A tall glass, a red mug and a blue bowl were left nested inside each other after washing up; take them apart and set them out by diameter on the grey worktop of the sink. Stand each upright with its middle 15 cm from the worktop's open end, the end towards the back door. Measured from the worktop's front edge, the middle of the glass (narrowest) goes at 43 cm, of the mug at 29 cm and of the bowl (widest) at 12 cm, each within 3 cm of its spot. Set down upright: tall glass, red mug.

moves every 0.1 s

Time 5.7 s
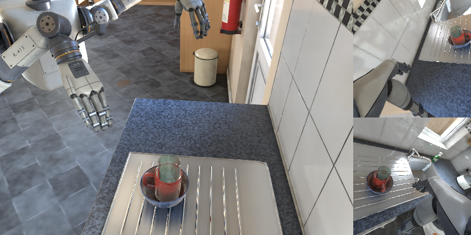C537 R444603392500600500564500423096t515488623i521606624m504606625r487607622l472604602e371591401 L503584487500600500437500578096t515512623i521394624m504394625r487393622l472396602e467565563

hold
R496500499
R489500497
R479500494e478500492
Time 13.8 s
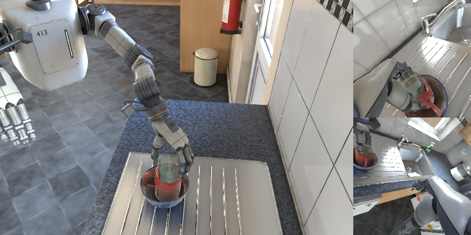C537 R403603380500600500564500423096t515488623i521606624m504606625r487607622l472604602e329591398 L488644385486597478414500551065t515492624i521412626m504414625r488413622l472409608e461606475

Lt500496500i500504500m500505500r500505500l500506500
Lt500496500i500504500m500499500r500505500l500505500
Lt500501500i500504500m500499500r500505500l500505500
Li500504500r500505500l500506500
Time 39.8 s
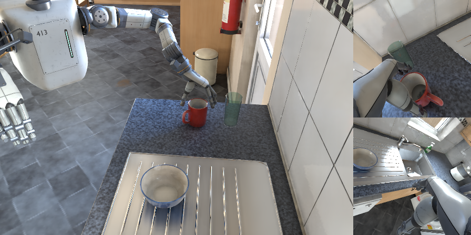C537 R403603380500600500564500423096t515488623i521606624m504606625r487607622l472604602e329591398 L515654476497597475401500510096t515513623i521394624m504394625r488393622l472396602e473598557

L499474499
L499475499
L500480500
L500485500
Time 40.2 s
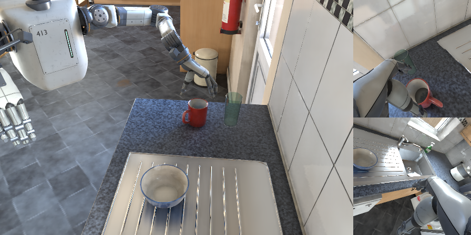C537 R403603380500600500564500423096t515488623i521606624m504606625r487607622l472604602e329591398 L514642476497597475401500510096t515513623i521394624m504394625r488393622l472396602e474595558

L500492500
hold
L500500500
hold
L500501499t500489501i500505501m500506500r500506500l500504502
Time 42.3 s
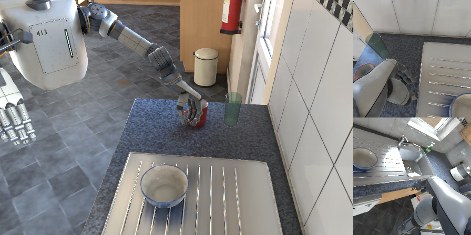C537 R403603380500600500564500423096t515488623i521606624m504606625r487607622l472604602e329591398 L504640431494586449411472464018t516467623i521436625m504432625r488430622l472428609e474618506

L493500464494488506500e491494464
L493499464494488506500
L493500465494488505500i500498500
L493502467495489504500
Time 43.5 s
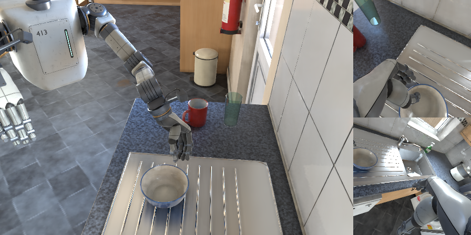C537 R403603380500600500564500423096t515488623i521606624m504606625r487607622l472604602e329591398 L498649399504577437434454440029t515475624i521431625m504431625r488430622l472428609e460613478

L500500500
hold
L500501500
L499503500
L499507500
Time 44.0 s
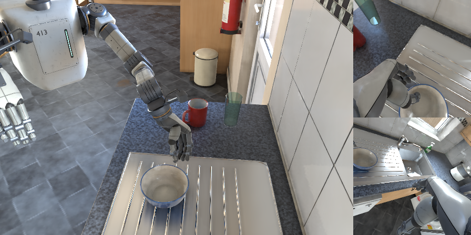C537 R403603380500600500564500423096t515488623i521606624m504606625r487607622l472604602e329591398 L498650399503577437434454440029t515475624i521431625m504431625r488430622l472428609e460613478

L498512499
L498516499
L498518498
L499519499
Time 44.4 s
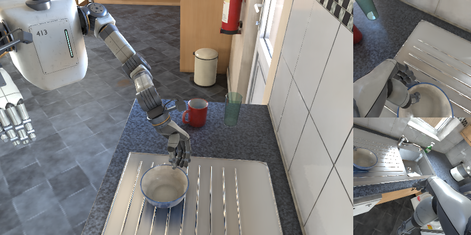C537 R403603380500600500564500423096t515488623i521606624m504606625r487607622l472604602e329591398 L497657399503577436434454440029t515475624i521431625m504431625r488430622l472428609e458616478

L499519499
L500517498
L499513498
L499510499
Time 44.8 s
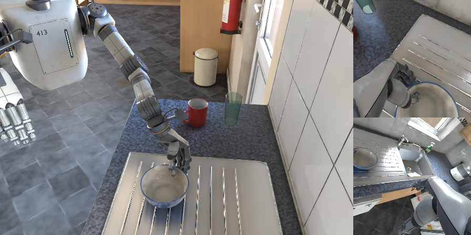C537 R403603380500600500564500423096t515488623i521606624m504606625r487607622l472604602e329591398 L496663398503577437434454440029t515475624i521431625m504431625r488430622l472428609e456617478

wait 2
L500500500
hold
Lt500495500i500504500m500505500r500506500l500505500
hold
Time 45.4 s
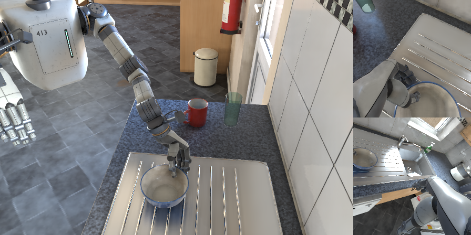C537 R403603380500600500564500423096t515488623i521606624m504606625r487607622l472604602e329591398 L496664398503577437434454440025t515473624i521433625m504434626r488433622l472430609e456617477

Li500504500m500506500r500506499l500505500
Lt500496500i500504500m500506500r500506499l500505500
Li500504500m500506500r500505500l500505500
Lt500497500i500505500m500506500r500504500l500505500
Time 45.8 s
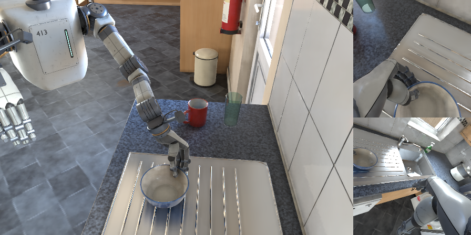C537 R403603380500600500564500423096t515488623i521606624m504606625r487607622l472604602e329591398 L496664398503577437434454440015t515469624i521437625m504440626r488440621l472436609e456617477

Lt500496500i500505500m500506500r500505500l501506500
Lt500496500i500505500m500506500r500505500l501506500
Lt500496500i500505500m500506499r500505500l500506500
Lt500496500i500505500r500505500l500505500
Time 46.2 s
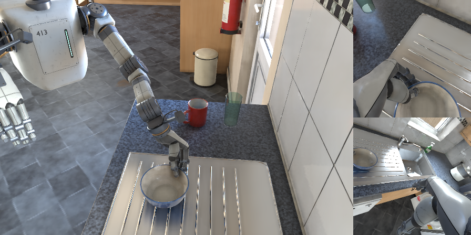C537 R403603380500600500564500423096t515488623i521606624m504606625r487607622l472604602e329591398 L496664398503577437434454440004t515464624i521443625m504447626r488445622l472443609e456617477

Lt500496500i500505500m500501499l500504500
Lt500499500i500502500m500501500r500505500l500505500
Lt501487495i500506497m500505498
Lt503475489i499513494m501509496
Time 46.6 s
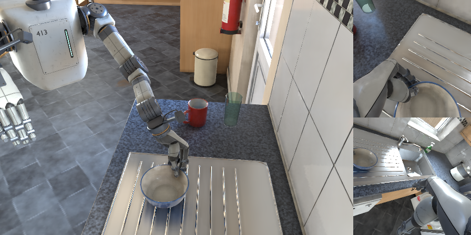C537 R403603380500600500564500423096t515488623i521606624m504606625r487607622l472604602e329591398 L496664398503577437434454440000t515462624i521447625m504448626r488451622l472450609e456617477

Lt504467483i499517492m501511494
Lt504469484r501505497
Lt504469484i499517492m501512494l500501500
hold
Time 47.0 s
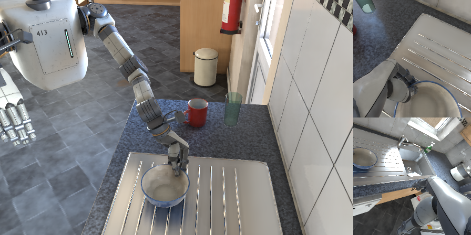C537 R403603380500600500564500423096t515488623i521606624m504606625r487607622l472604602e329591398 L496665398504577437434454440000t515461624i517447625m505448626r488453621l472451609e456617477

Lr501503498
Li503518492r500501500
hold
hold
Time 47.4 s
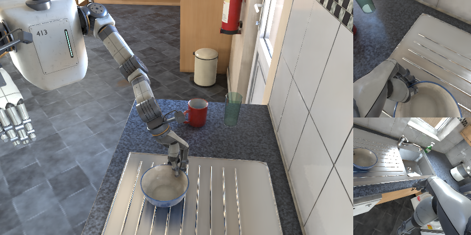C537 R403603380500600500564500423096t515488623i521606624m504606625r487607622l472604602e329591398 L496665398504577437434454440000t515461624i521448625m506448626r488452621l472451609e456617477

L500498499
Li498516492m499513493r501504498
hold
hold
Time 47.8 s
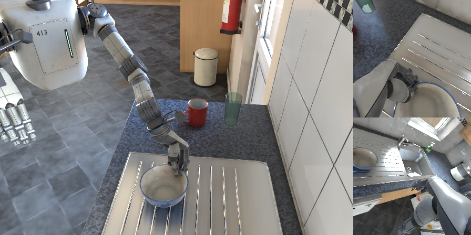C537 R403603380500600500564500423096t515488623i521606624m504606625r487607622l472604602e329591398 L496664398504578437434454440000t515461624i527450624m501449625r488452621l472451609e456617477

Lt505468483i492512494m503510494
L500498500
L500496500i495514493m504511494
L500493501i499518492r500502499
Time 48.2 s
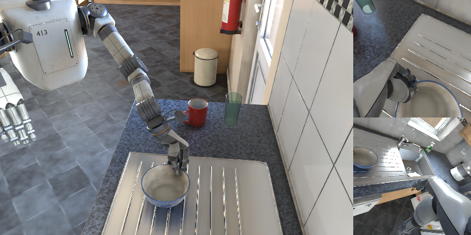C537 R403603380500600500564500423096t515488623i521606624m504606625r487607622l472604602e329591398 L496664398504577437434454440000t515460623i522447625m503448625r488453621l472451609e456617477

L500491501
L500489500
L499486500i494514493m497514493r501505498
L499486500
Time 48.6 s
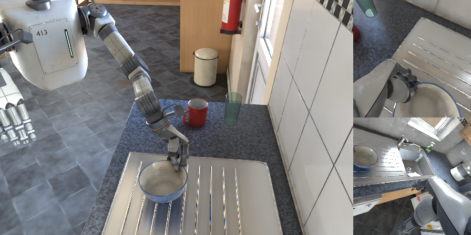C537 R403603380500600500564500423096t515488623i521606624m504606625r487607622l472604602e329591398 L496658398504578437434454440000t515461624i524449625m506448626r487451622l472451609e457616477

L500486500
L500487500e505495501
L500488500e505495501
L500490500499500501500e504496500
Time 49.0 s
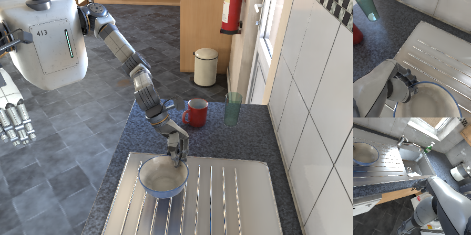C537 R403603380500600500564500423096t515488623i521606624m504606625r487607622l472604602e329591398 L496653398504577437434454440000t515461624i523449625m505448626r487452621l472451609e458614477

L500492500t506468484i496516492r501505498
L500495500
hold
hold
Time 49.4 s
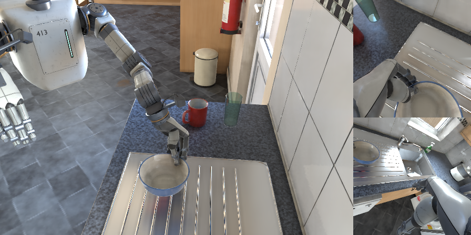C537 R403603380500600500564500423096t515488623i521606624m504606625r487607622l472604602e329591398 L496652398503577437434454440000t515461624i522448625m505449626r487453621l472451609e459613477

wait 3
L500500501
hold
L500500500
hold
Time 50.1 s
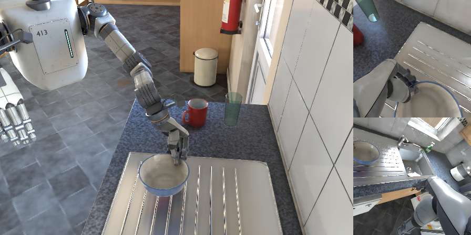C537 R403603380500600500564500423096t515488623i521606624m504606625r487607622l472604602e329591398 L496652398503577437434454440000t515461624i522448625m505449626r487453621l472451609e459614477

hold
L499499503
L497499507
L497500510
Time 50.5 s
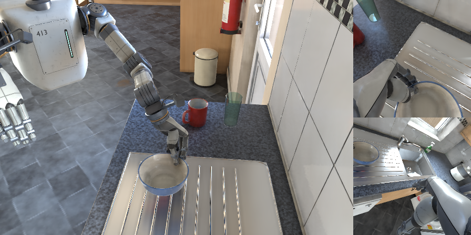C537 R403603380500600500564500423096t515488623i521606624m504606625r487607622l472604602e329591398 L496652399503577437434454440000t515461624i522448625m505449626r487453621l472451609e459615479

L497499511
L496499513499501500500m500513492
L495499515500502500500
L494499518
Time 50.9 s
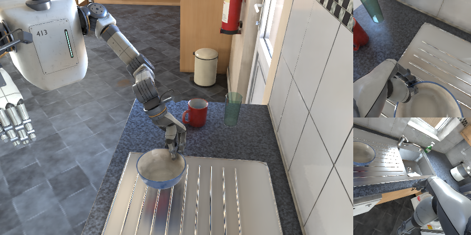C537 R403603380500600500564500423096t515488623i521606624m504606625r487607622l472604602e329591398 L494652405503577437433454441000t516461624i522449625m507448626r487453621l472451609e461619485

L493499519499501501500
L492500521499502501500m498514491r501505498
L492500524500502500500
L491499526500502500500
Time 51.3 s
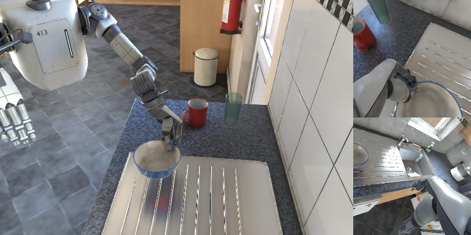C537 R403603380500600500564500423096t515488623i521606624m504606625r487607622l472604602e329591398 L490652414502577437432454443000t515461624i522448625m505449625r487454621l472451609e463625494

L490499527
L489499528500502501500e505508526
L489500529500502501500t507467483m501512493e505506528
L489501530500502500500e504506529
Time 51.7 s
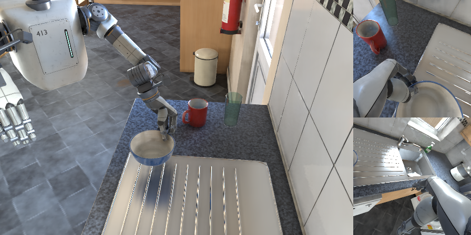C537 R403603380500600500564500423096t515488623i521606624m504606625r487607622l472604602e329591398 L486652427500577437430454444000t515461624i522448625m503450625r487454621l472451609e465629505

L489500530500503500500
L489499531m503510494
L489498531500502501500
L489499532500502500500
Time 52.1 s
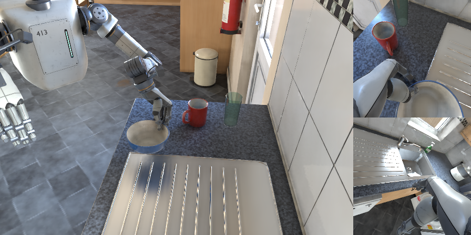C537 R403603380500600500564500423096t515488623i521606624m504606625r487607622l472604602e329591398 L481652439498578437429455446000t516461624i522448625m502450624r487455621l472451609e466631518

L490499531500502500500
L492500530500502501500
L495500530500502501500e501493534
L498501530500502500500t505468483i498517491e502490536
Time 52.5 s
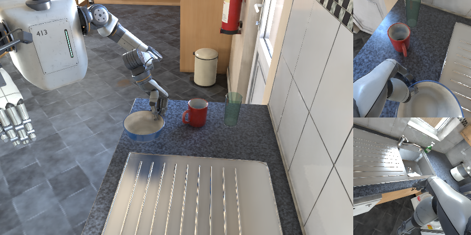C537 R403603380500600500564500423096t515488623i521606624m504606625r487607622l472604602e329591398 L477652454496578437427455449000t516461624i522448625m502450624r487455621l472451609e466630532

L501502530500502500500e500487537
L504502530500502501500
L507501530500502500500i501516493m503511494
L508501530500502500500
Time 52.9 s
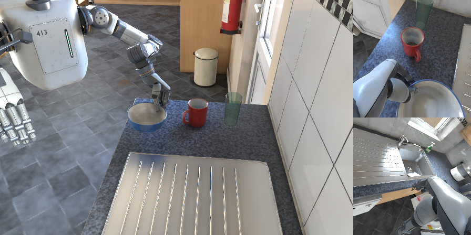C537 R403603380500600500564500423096t515488623i521606624m504606625r487607622l472604602e329591398 L479653468495578438425456451000t515461623i517447625m502450624r488456621l472451609e466623550

L508501530
L508501528500502500500
L507501526e485484529
L505502523500501500500e478499523
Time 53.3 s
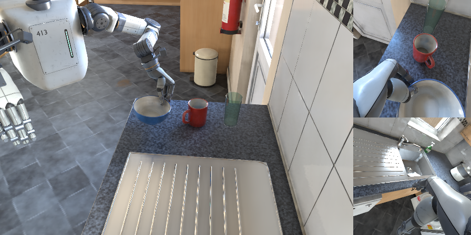C537 R403603380500600500564500423096t515488623i521606624m504606625r487607622l472604602e329591398 L482654480493578438423456453000t515460623i517446625m502450624r488456620l472451609e462612565

L505504522500501500500
L505505520t505469484i503518492r501501499
L505506517500500500500
L504506513
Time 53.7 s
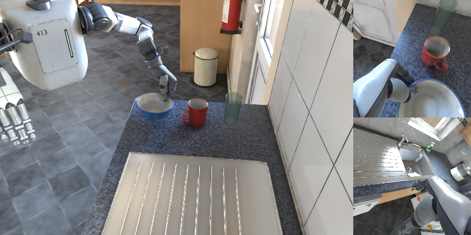C537 R403603380500600500564500423096t515488623i521606624m504606625r487607622l472604602e329591398 L484656489493579439423457454000t515460623i516447625m502450624r488456620l472451609e452613572

L503507510500500500500t504469484r500501500
L501509506r500499500
L500510502
L500509500
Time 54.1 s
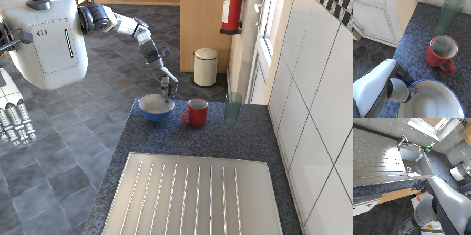C537 R403603380500600500564500423096t515488623i521606624m504606625r487607622l472604602e329591398 L485659492493579439422457454000t515460623i517447625m502450625r488455620l472451609e448615574

L500507499
L500504500
hold
hold
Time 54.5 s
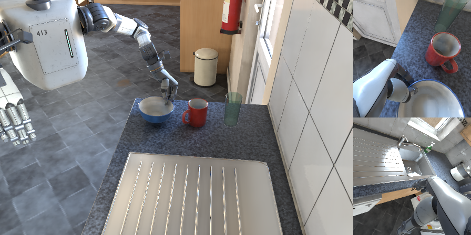C537 R403603380500600500564500423096t515488623i521606624m504606625r487607622l472604602e329591398 L485662491493579439422457454000t515460623i517447625m502450625r488454620l472451609e448615574

L499500501
L498502502t503469484i503518491
L498504503
L498505503e497498503
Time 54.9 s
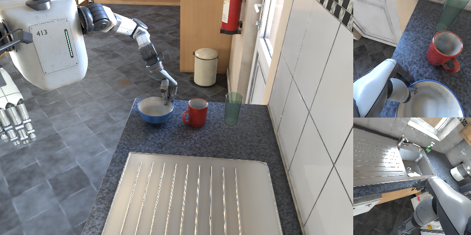C537 R403603380500600500564500423096t515488623i521606624m504606625r487607622l472604602e329591398 L485663492493579439422457454000t514460623i518447625m502450625r488454620l472451609e447616575

L499504502
L500504501
L500504500
L500503500i501518492m504512493r499500500
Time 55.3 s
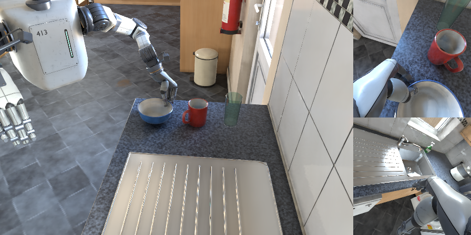C537 R403603380500600500564500423096t515488623i521606624m504606625r487607622l472604602e329591398 L485665493493579439422457454000t514460623i519447625m502450625r488454621l472451609e446615575

hold
hold
hold
L498501499t501484494i501509496m502506497
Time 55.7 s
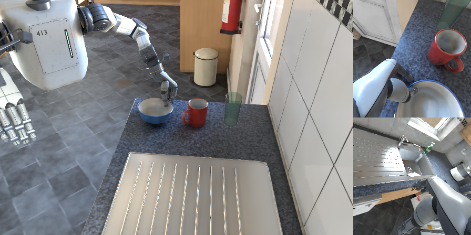C537 R403603380500600500564500423096t515488623i521606624m504606625r487607622l472604602e329591398 L485665493493579439422457454000t515460623i519447625m502450624r487454621l472451609e446615575

L498500499t500499500i500501500m500501500
Lt500502500i499498500m500498500r500498500l500498500
Lt500503500i499495500m499496500r500496500l500495500
L500501500t500509499i500487500m499488499r500483501l500489500
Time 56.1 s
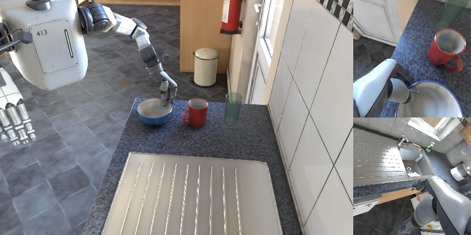C537 R403603380500600500564500423096t515488623i521606624m504606625r487607622l472604602e329591398 L484665493493579439423457454003t515464624i518445625m501448624r487452621l472449609e446615575

Lt500516499i501485500m500487499r499478502l500483500
Lt500511500i502490500m501487500r500484501l500487500
Lt500504501m501492502r500493500l500492500
Lm501496501r501498499l500494500
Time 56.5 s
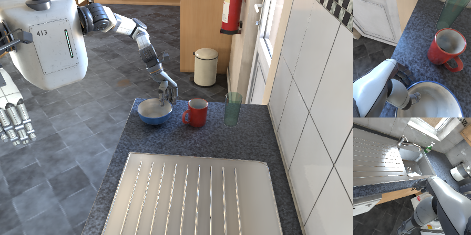C537 R403603380500600500564500423096t515488623i521606624m504606625r487607622l472604602e329591398 L484665493493579439423457454030t515477624i520431625m502432625r487431622l472433609e446615575

Lm502498501
hold
hold
L500498500m501500500
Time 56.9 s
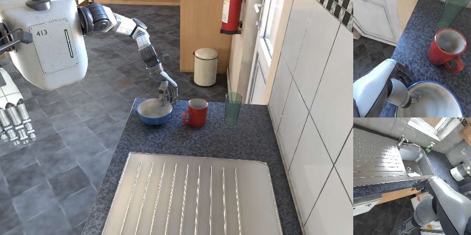C537 R403603380500600500564500423096t515488623i521606624m504606625r487607622l472604602e329591398 L484665493493579439423457454030t515476624i520431625m504430625r487431621l472428609e446615575

L501494501
L502488501
L502482501
L502480501
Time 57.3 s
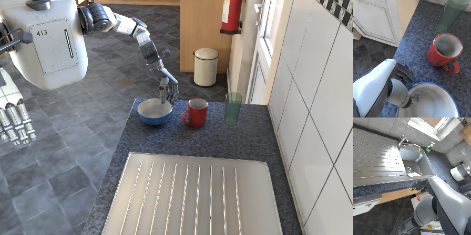C537 R403603380500600500564500423096t515488623i521606624m504606625r487607622l472604602e329591398 L485660493493579439423457454030t515476624i520431625m504430625r487431621l472428609e447614575

L502480501500501500500
L503480501
L502481501e504494501
L502485501
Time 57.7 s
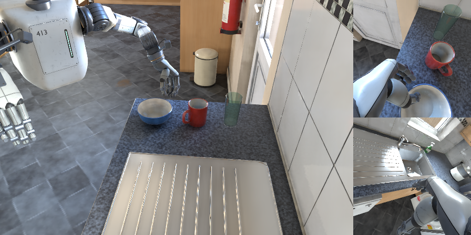C537 R403603380500600500564500423096t515488623i521606624m504606625r487607622l472604602e329591398 L486652494492579439422457454030t515476624i520431625m504430625r487431621l472428609e448613575

L501490501
L500494501
hold
hold
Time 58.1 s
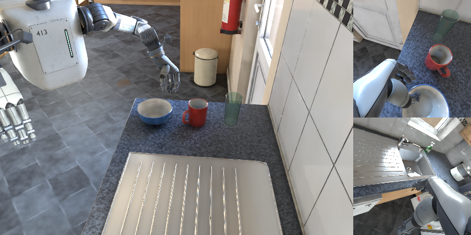C537 R403603380500600500564500423096t515488623i521606624m504606625r487607622l472604602e329591398 L486648494492579439422457454030t515476624i520431625m504430625r487431621l472428609e448612575

hold
L501497500501501499500t500512500i501488501m500488500r500488500l501488500
L503492501502504499500t500524500i501476500m500479500r500477501l500480499
L504487501503506499500t500532499i500471500m500472501r500472502l500475495
L506483501504508498500t501525498i500479499m500476500r500479500l501483494
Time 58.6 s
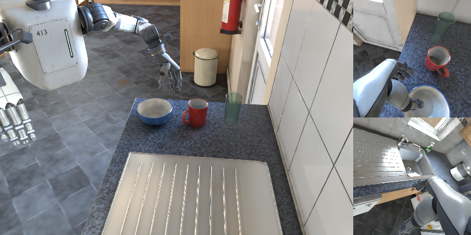C537 R403603380500600500564500423096t515488623i521606624m504606625r487607622l472604602e329591398 L487646494491580441420458457064t515493625i521413626m504414626r487413623l472411609e450611575

L507479500505510497500m500484499r500487499l500488494
L507476500506511497500i500494499m500493499r500492498
L508475501506511497500
L508475501505512497500
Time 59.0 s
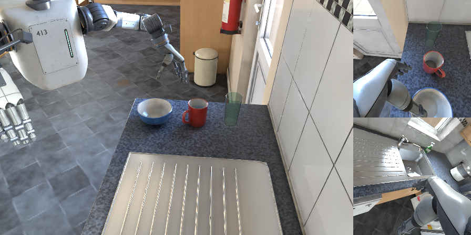C537 R403603380500600500564500423096t515488623i521606624m504606625r487607622l472604602e329591398 L490635495485586450412466468096t516512623i521394624m504394626r487394621l472397603e455607573

L507476501506512497500
L507478501506511497500
L507480501505510498500
L506481500504509498500
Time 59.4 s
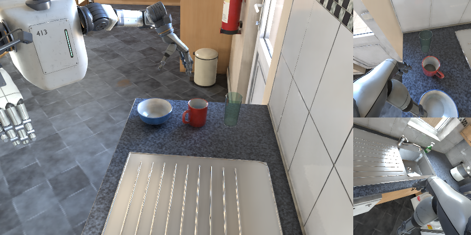C537 R403603380500600500564500423096t515488623i521606624m504606625r487607622l472604602e329591398 L493626496481590461406472481096t516512623i521394624m504394626r487393621l472397603e461602571

L504485500503506498500
L503491500502504499500
L502496500
L500499500501501500500
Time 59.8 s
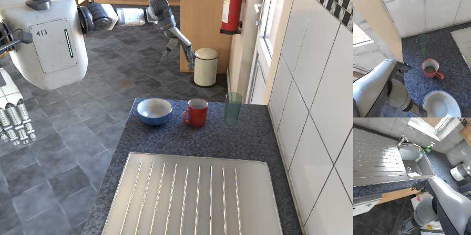C537 R403603380500600500564500423096t515488623i521606624m504606625r487607622l472604602e329591398 L494621496480592465404474487096t516512623i521394624m504394626r487393621l472397603e463599570

hold
hold
hold
hold
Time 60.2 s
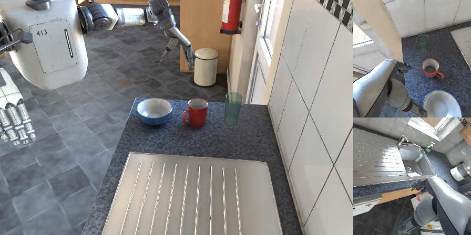C537 R403603380500600500564500423096t515488623i521606624m504606625r487607622l472604602e329591398 L494621496480592466404474487096t516512623i521394624m504394626r487393621l472397603e463599569

hold
hold
hold
hold
